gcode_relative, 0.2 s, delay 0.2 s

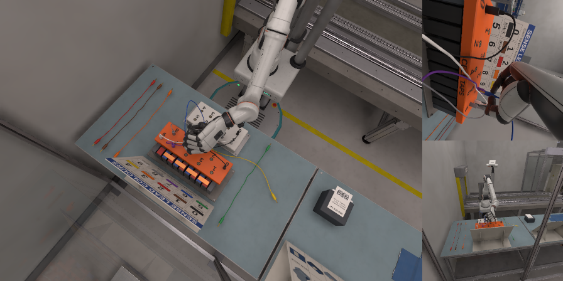R 679 -81 191, 28 -86 -42, 95 32 -2, 0, tips 24 50 155, 27 78 157, 9 64 91, -15 60 81, -31 59 74. Base. Camera 942 165 1113, -32 -14 -94, -54 84 5

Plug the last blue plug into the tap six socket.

G91 G1 X0.4 Y0.2 Z-7.2
